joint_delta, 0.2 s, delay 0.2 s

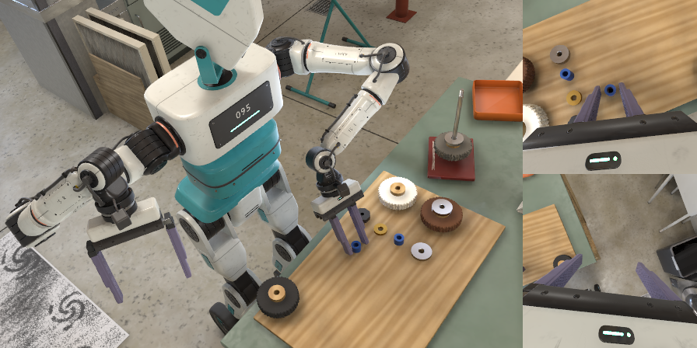R joints 146 81 -103 112 98 -115 54, 367 -443 340, 31 -14 -94, -42 -91 0, 128. L joints 99 21 -117 117 54 -66 98, 469 42 31, 49 -9 -87, -18 -98 0, 44. Torso joints 381. Camera 982 -548 1166, -57 39 -72, 68 72 -15

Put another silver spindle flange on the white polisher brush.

R498505498506497503501500 L538508521516548489483500 T504
